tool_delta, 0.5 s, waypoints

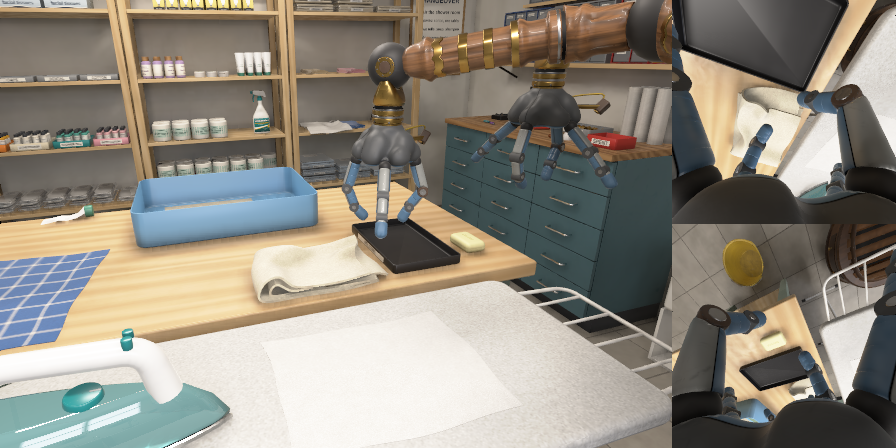R 414 243 923, 0 100 0, -78 0 -62, 75, tips 0 -47 179, 146 0 157, 0 48 179, -145 0 158. L 91 300 870, -2 100 1, 99 3 -12, 58, tips 0 39 179, 146 0 158, 0 -39 179, -146 0 158. Camera 424, -1 35 94, 100 2 0

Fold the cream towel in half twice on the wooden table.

R500500500500500500499t500500500i500500500m500500500r500500500 L475495537504503565501t500500500i500500500m500499500r500500500
